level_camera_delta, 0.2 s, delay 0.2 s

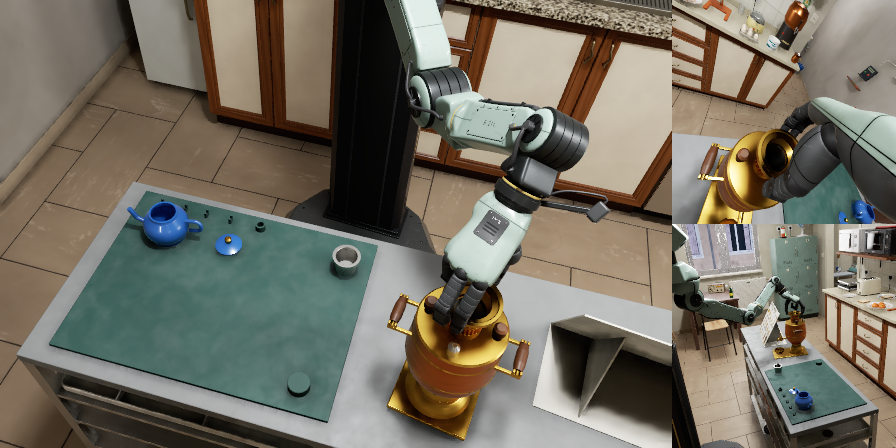R 237 772 498, 0 100 -1, -70 -1 -71, 87, tips 19 2 148, 31 108 150, 8 109 150, -14 51 68. Base. Camera 1093, 3 77 64, 100 -4 0

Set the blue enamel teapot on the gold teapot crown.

R500500500500500500519t500490500i500510500m500511500r501499506 B500500500
